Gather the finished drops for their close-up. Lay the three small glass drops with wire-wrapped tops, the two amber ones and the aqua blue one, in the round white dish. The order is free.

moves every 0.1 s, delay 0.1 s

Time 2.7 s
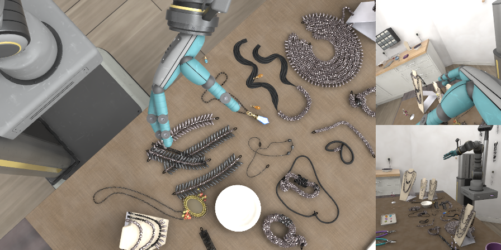C582 R504635271548536420412524458080t513490603i518589604m503589605e428619326

hold
R501500500m500499500
Ri498500500m500484499
Ri496500500m500463488
Ri496500500m501452468
Ri497500500m502463463
Rm502483472
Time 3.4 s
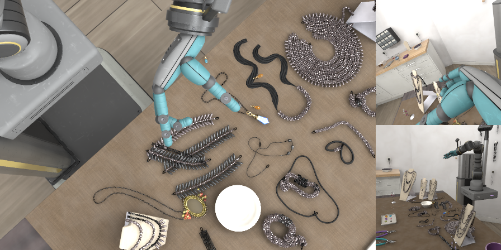C582 R504635271548536420413524458065t513490603i514589604m504546586e428619326

hold
Rm500498494
Rm500500495
R502504503500499501500t500506501i499495501
R505511507t500509500i499490498
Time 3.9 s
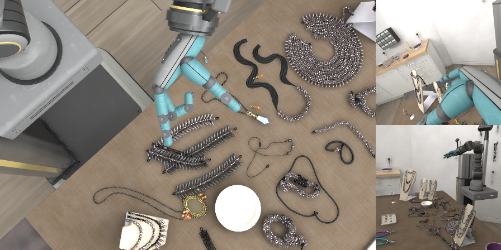C582 R504635271548536420413524458060t513490603i513589604m505537563e428619326

R510522514501497503500t500512495i500488494
R515535521502495506500t500513488i500487487
R519546527503493508500t500511487i501489488
R522553530503491510500t500511491i500490493
R523557530503490511500t501511496i501490498
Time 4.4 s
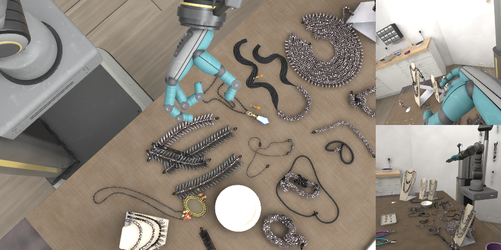C582 R509647278550541424414519453032t513508593i513569592m505537562e431619327

R524559530504489512500t501510498i501489500
R524560529504488512500t501511499i501488500
R524560528504488512500t501509500i501494500
R524562528504488513500i501495500
R523563527504488513500t500504500i500496500
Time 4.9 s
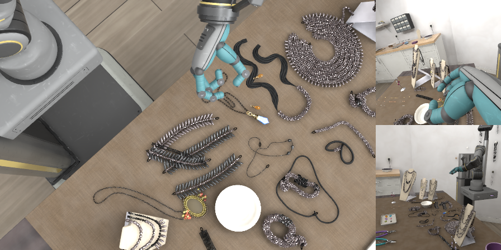C582 R519670290554552434420508441010t514523591i514555592m505537562e440623332

R521565526504488513500t500499499i501497499
R520565524505488513500t500504497i502489495m500500498
R519564522505488513500t500501500i500499500m500500501
R519564522505488512500t500503500
R518565520504488512500t501505498i500498499m500499500
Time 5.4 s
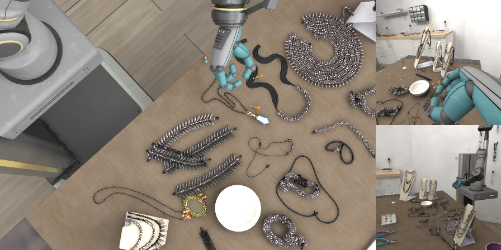C582 R528699300552566447431497428003t514527590i515549591m505537562e454632337

R518567518504489511500t500501501i499502501m500499500
R517567516503490510500t500500501i500502501
R517565514503491509500m500500501
R514556512
R511545509502496503500
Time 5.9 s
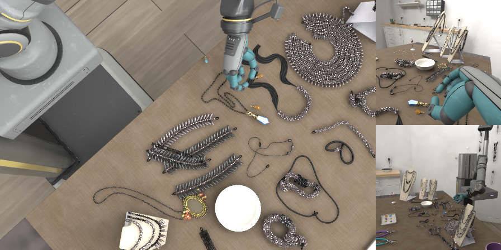C582 R535723307549575456440492420003t515528591i515551592m505536562e464643340

R507530505
R504516503
hold
hold
hold
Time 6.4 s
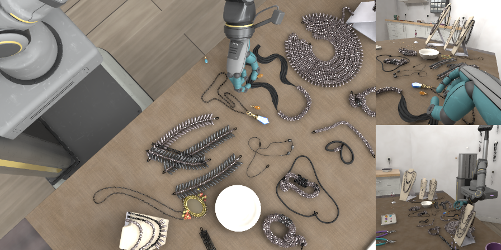C582 R537732309549576458442492419003t515528591i515551592m505536563e469651342

R500500499
R502503493
R504506486
R506511477500499501500
R508515472
R508519474500498500500
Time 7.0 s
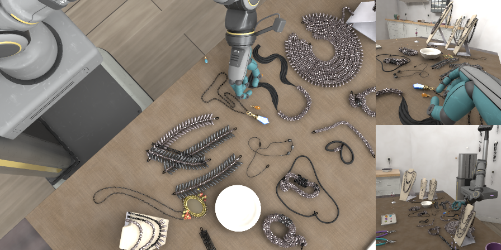C582 R538735304549576458443492418003t515528591i515551592m505536563e470652340

R507522479
R505520487
R503516493
R501510497
hold
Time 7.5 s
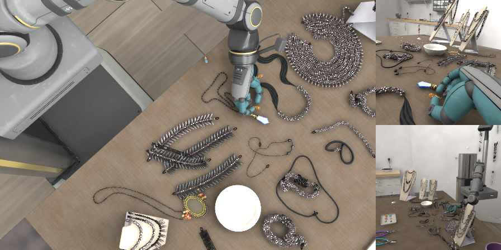C582 R541742297550576459444492418003t515528591i515551592m505536563e473657338

R500502500
hold
Rt499499500
hold
Rt499503500i500497500
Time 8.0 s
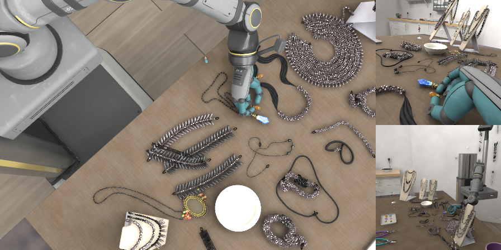C582 R541743297550576459444492418003t515528590i515551592m505536563e474658338

Rt499505501i500495500
Ri500495500
Ri501495499
Rt499503500i501495499
Rt499499499i500499499
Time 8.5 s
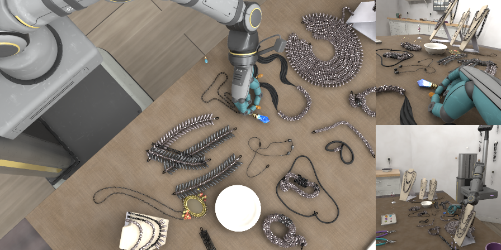C582 R541743297550576459444492418000t515532591i516546592m505536563e474658338

Rt500502498i501496498m500500498
Rt500504497i501495497m500500497
Rt500504498
Rm500500497
Rm500500497
hold
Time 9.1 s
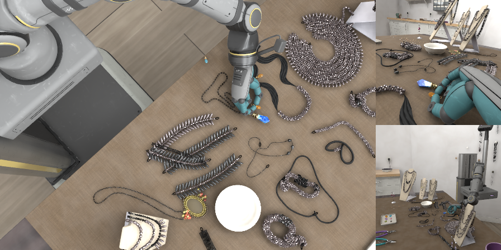C582 R541743297550576459444492418000t516532590i516546592m506536558e474658338

hold
Rm500500497
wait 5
R500498500
R500494500
R500489500i500496498m500501499
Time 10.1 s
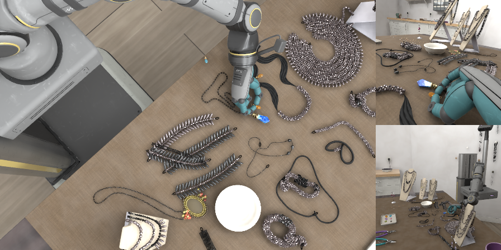C582 R541743297550576459444492418000t516532590i516546592m506536555e474658338

R500484499t499502499i500497499m500501500
R500482498m500500501
R500482497m500500502
R500487498m500500502
hold
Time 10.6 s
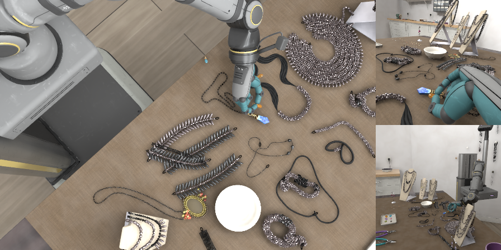C582 R541738297550576459444492417000t515532590i516545592m506537555e472654337

R500497499
hold
hold
hold
R499496494500499501500
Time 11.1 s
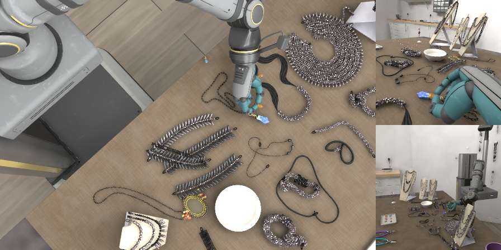C582 R541736296550576459444492418000t514531590i516545592m506537556e471653337

R497492485501498501500
R495486470503495502500
R493484456504493503500
R491483444505490504500
R490486436505488505500
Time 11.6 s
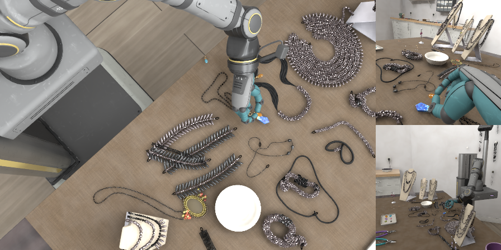C582 R540733289550578463448493415000t514531590i516545592m506537556e469648333

R490488432506486505500
R489490431506485506500
R489492430506486506500
R490495431506486506500
R490500433505487505500t501503498i501497498
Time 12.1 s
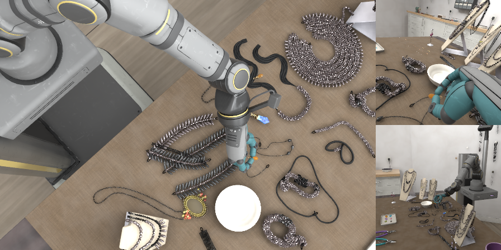C582 R535728260549585479466497406000t514531590i516545592m506537556e463640317

R491504438504488505500t501504498i501496498
R492509451503491504500m500500499
R494512466502493503500
R497510481m500500498
Rt501503499i500498499m500500499
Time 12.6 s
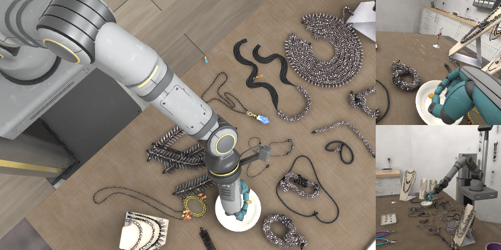C582 R532730241546588490478500402000t514531590i516545592m506537556e462642306

Rm500500501
hold
hold
hold
hold
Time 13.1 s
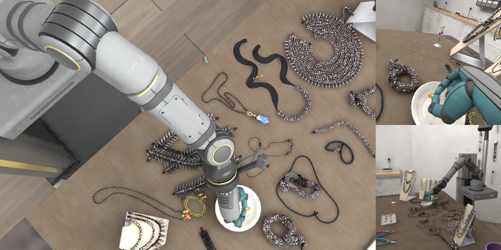C582 R532732239546589491480500402000t515531591i516545592m506537556e463643305

R500499501
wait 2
R501506501
R501513501
R501519501
R501520500
R501518500e511513505
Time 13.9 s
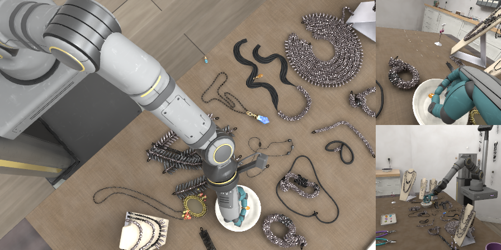C582 R532736239546589491480500402000t515531591i516545592m506537556e465646305

R501514500e509511505
R500509500e506507504
Re503504502
hold
R500501501
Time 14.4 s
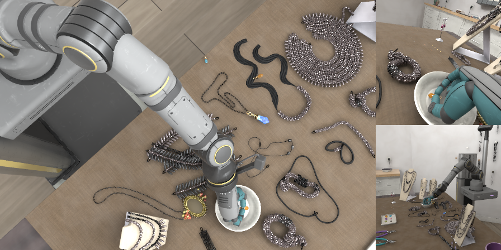C582 R532741239546589491480500402000t515532591i516545592m506537556e467649306

hold
hold
Rt500502499m500500501
Rt500501500i500499500m500500501
Rt500499500i500501500m500500499
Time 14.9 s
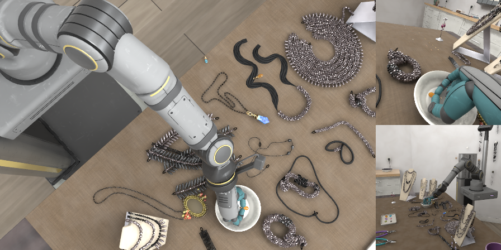C582 R532741239546589491480500402000t515532591i516545592m506537556e467649306

Rt500498500i500502500m500500499
Rt500497500i500503500
Rt500496500i499505500m500500501
Rt500498500m500500504
Rm500500505
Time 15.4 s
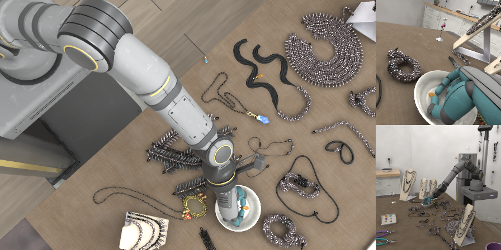C582 R532741239546589491480500402001t515529591i515548592m506537556e467649306

Rm500500502
Rm500500502
R500498501m500500502
R501491501
R501482502
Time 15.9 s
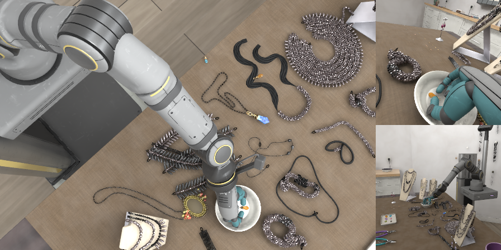C582 R532741239546589491480500402003t515528591i515551592m506537561e467649306

R501468507500499499500
R500456515500496499500
R501453529499491499500
R502458545499485499500
R503469559499480499500
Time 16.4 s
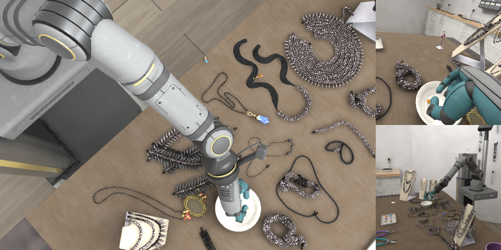C582 R533727244547588493485500401003t515528591i515551592m506537562e461640308

R502481568499477499500
R502492572500475499500
R502499573500474499500
R502506572500474499500
R502511572500474499500
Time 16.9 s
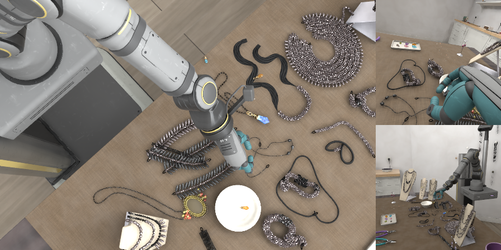C582 R534721271549587507517498402003t515528591i515551592m506537562e453630319

R503515571500474499500
R505517570500474498500
R506519569500475498500
R506521567501478498500
R505520556501483499500
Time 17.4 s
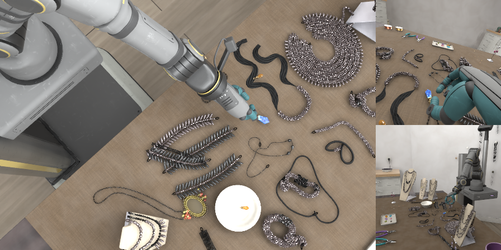C582 R536728302545586524552497415003t515528591i515551592m506537562e451629320

R504517541501488499500
R503511525501492499500
hold
hold
hold
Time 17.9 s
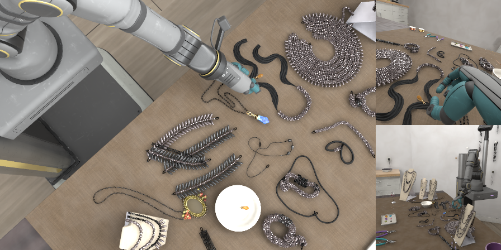C582 R537733313542586530561497421003t515528591i515551592m506537562e454631320

hold
R500500500
hold
hold
R500500499
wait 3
R507505503t500499500i500501500
R513511506
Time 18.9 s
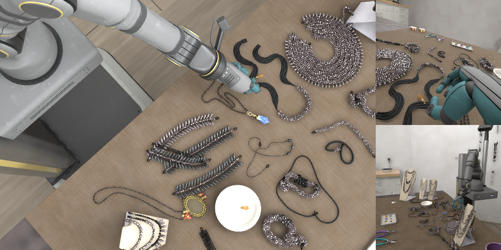C582 R537733313542585530561497421003t515528591i515551592m506537562e454631319

R517520509499500500500
R517526509
R513525507i500500499e521520499
R509520504e515516496
R504512502
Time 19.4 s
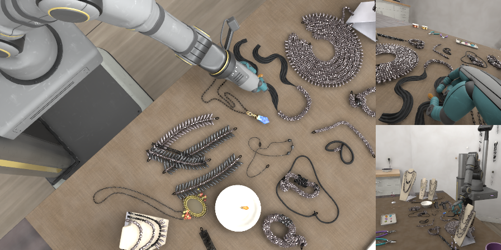C582 R543741316542586529561497421005t515527591i515552592m506537562e462638320

hold
hold
hold
R500504500t499502500i500498500
Rt499504500i500495500
R500504500t499499501
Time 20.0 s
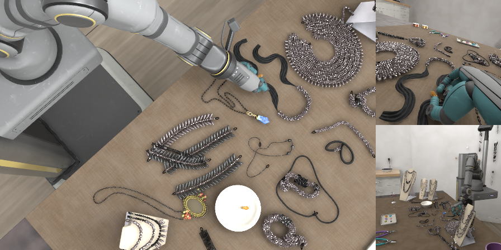C582 R543742316543586529561496421003t516528590i515550592m506537562e463639319

Ri501495500
Rt499498501i501495500
Ri501495500
Ri500495499
Ri500496499
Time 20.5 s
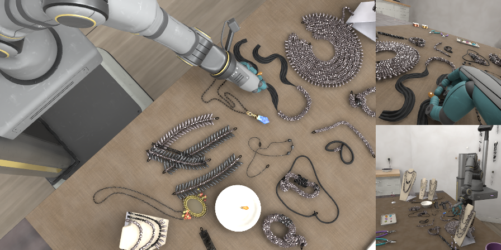C582 R543743316543586529561496421001t516527589i516543592m506537562e463639319

Ri500499500
Rt499503501i501498499
Rt499504500i501497498m500500497
Rt499504500
Rt499504500
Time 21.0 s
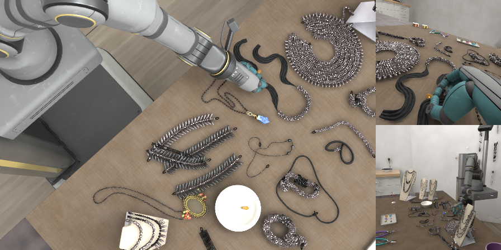C582 R543743316543586529561496421000t516528589i517539590m506537561e463639319

Rt499504500i500498499m500500497
R501500499t499504500
R501496499t499504500i500498499m500500497
R501491498t499505500i500498499m500500497
R500486498
